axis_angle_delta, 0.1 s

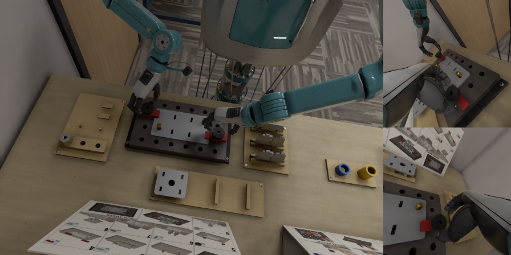R 309 -326 99, 0 0 -100, 80 -60 0, 56, tips 15 11 124, 21 83 126, 4 82 126. L 356 -73 96, 0 0 -100, 12 99 0, 56, tips 15 -11 125, 24 -82 125, 7 -83 125. Base. Camera 766 -187 800, -49 2 -87, -12 99 10

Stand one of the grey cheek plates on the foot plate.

right position: 0.4 -0.7 1.7; rotation: 0.00 0.00 1.00 13.5; gripper: 5.7; thumb: 0.0 -0.1 0.0; index: 0.0 0.0 0.0; middle: 0.0 0.0 0.0
left position: 0.1 1.7 0.8; rotation: 0.00 0.00 1.00 7.5; gripper: 5.6; thumb: 0.0 0.1 0.0; index: 0.0 0.0 0.1; middle: 0.0 0.0 0.0
base: 0.0 0.0 0.0
